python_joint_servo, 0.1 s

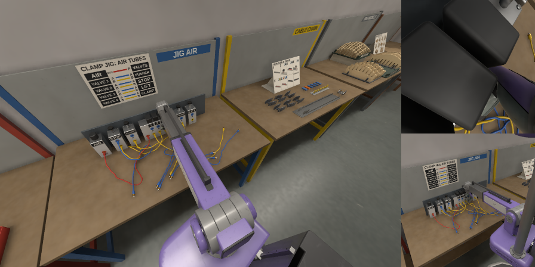R joints 15 84 235 -5 -83 88, 757 -182 58, 13 51 -85, -18 -83 -53, 11, tips 17 27 104, 18 70 105, 6 36 87, -9 32 78, -18 32 69. Torso joints 708. Base. Camera 17 118 838, 51 -45 -73, -66 -75 0
arm.servo_j([0.269, 1.472, 0.235, -0.090, -1.453, 1.540])
arm.gripper.move(0.011)
arm.move_thumb(0.017, 0.027, 0.104)
arm.move_index(0.018, 0.070, 0.105)
arm.move_middle(0.006, 0.036, 0.087)
arm.move_ring(-0.009, 0.032, 0.078)
arm.move_little(-0.018, 0.032, 0.069)
torso.move(0.708)
base.move(0.000, 0.000, 0.000)

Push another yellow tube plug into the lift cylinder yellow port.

arm.servo_j([0.296, 1.503, 0.210, -0.122, -1.482, 1.557])
arm.move_index(0.017, 0.070, 0.105)
arm.move_middle(0.006, 0.037, 0.087)
arm.move_ring(-0.009, 0.031, 0.077)
arm.move_little(-0.018, 0.033, 0.070)
